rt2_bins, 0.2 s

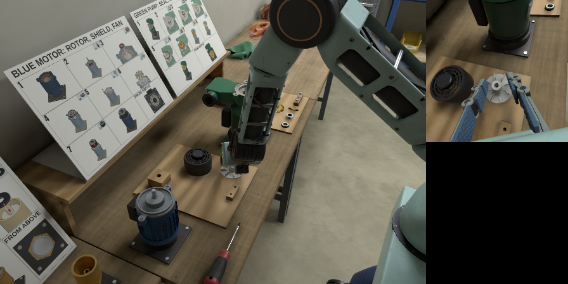R 532 -159 48, 41 -54 -74, -80 -61 0, 44. Camera 167 527 719, 43 -67 -61, -84 -54 -1

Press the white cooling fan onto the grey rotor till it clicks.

0 130 129 125 128 128 128 173
